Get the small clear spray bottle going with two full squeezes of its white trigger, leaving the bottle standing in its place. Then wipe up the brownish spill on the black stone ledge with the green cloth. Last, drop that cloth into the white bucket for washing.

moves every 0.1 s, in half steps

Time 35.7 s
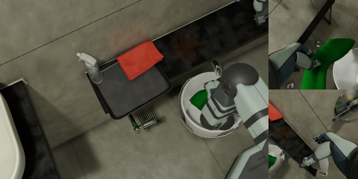C567 R566692392501600499455501589081t513490603i518589604m503589605r489590602e640624345 L550778366496591541511541409007t515478604i518457606m503460606r489460603e549677329

L529606505507482504500e493604489
L531604506508482502500e486612476
L527604506508482502500e489614466
L525594505507484504500e500608463
L521584503505486503500
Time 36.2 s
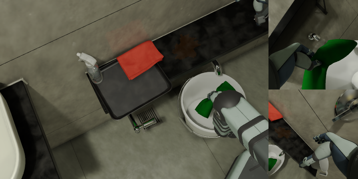C567 R566692392501600499455501589081t513490603i518589604m503589605r489590602e640624345 L556804368488588545523547415007t514478604i518457606m503460606r489460603e548706323

L517564503503490502500
L512544502503492502500
L509524500
L505508498503498499500
hold
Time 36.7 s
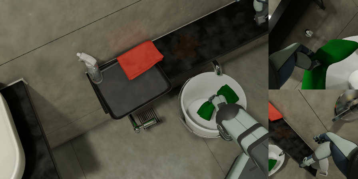C567 R566692392501600499455501589081t513490603i518589604m503589605r489590602e640624345 L559814369484587547528549417007t514478604i518457606m503460606r489460603e551718318

hold
hold
L500498500
hold
hold
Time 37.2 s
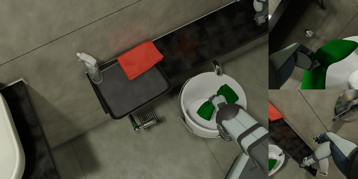C567 R566692392501600499455501589081t513490603i518589604m503589605r489590602e640624345 L559814369484587547528549417007t514478604i518457606m503460606r489460603e551718318

hold
hold
hold
hold
hold
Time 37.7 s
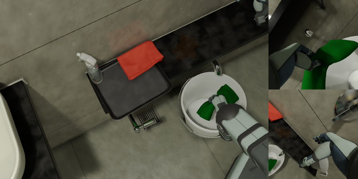C567 R566692392501600499455501589081t513490603i518589604m503589605r489590602e640624345 L559814369484587547528549417007t514478604i518457606m503460606r489460603e551718318

hold
hold
hold
hold
Lt504461480i496524486m502511492r500498500
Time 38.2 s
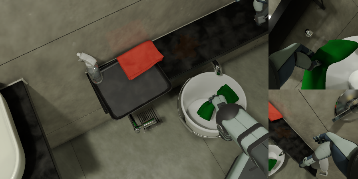C567 R566692392501600499455501589081t513490603i518589604m503589605r489590602e640624345 L559814369484587547528549417007t514478604i519457606m503459606r489460603e551718318

Lt501480494i499503498m500493499r499488502
Lt499509501i500477501m500475501r499470501
Lt499520501i500470500m500468500r499468499
Lt499525500i498474498m502473498r502477497
Lt499517499i499483497m501484497r502488498
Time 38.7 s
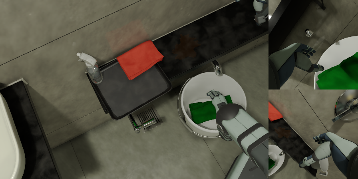C567 R566692392501600499455501589081t513490603i518589604m503589605r489590602e640624345 L559814369484587547528549418058t513496605i518426606m503426606r488426603e551718318

Lt500506499i499494498m501495498r502496499
Lt500500499i500499500m500499500
L502490497t500498500
L500474491t500499500
L499456486
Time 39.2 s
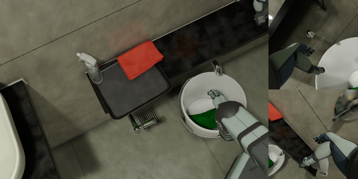C567 R566692392501600499455501589081t513490603i518589604m503589605r489590602e640624345 L559811367484587547528549418062t512498604i517423605m504423605r490423602e551716319

L499440481
L501428478
L500420475
L499422474
L499434477
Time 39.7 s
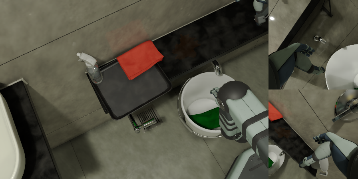C567 R566692392501600499455501589081t513490603i518589604m503589605r489590602e640624345 L559792361484587547528549417062t512498604i517424605m504423605r490423602e550698327

L501448482
L501460487
L500474491
hold
hold
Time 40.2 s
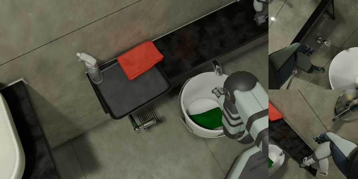C567 R566692392501600499455501589081t513490603i518589604m503589605r489590602e640624345 L559784359484587547528549418062t512498604i517424605m504423605r490423602e553690330

hold
hold
hold
L498500499
hold
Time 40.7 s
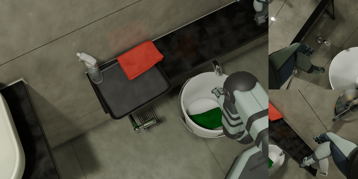C567 R566692392501600499455501589081t513490603i518589604m503589605r489590602e640624345 L559785359484587547528549418062t512498604i517424605m504423605r490423602e553690330

hold
hold
hold
hold
hold
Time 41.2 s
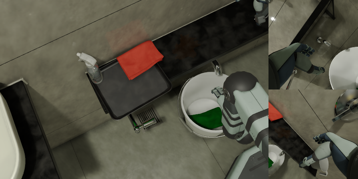C567 R566692392501600499455501589081t513490603i518589604m503589605r489590602e640624345 L558785359484587547528549418062t512498604i517424605m504423605r490423602e553690330

hold
hold
hold
hold
hold
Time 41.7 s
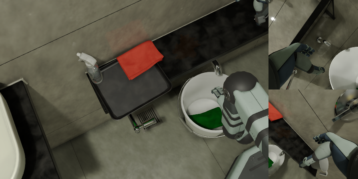C567 R566692392501600499455501589081t513490603i518589604m503589605r489590602e640624345 L558785359484587547528549418062t512498604i517424605m504423605r490423602e553690330

hold
hold
hold
hold
hold
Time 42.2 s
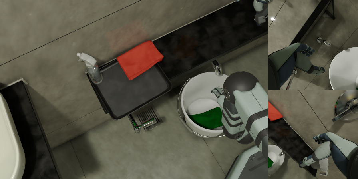C567 R566692392501600499455501589081t513490603i518589604m503589605r489590602e640624345 L558785359484587547528549418062t512498604i517424605m504423605r490423602e553690330

done
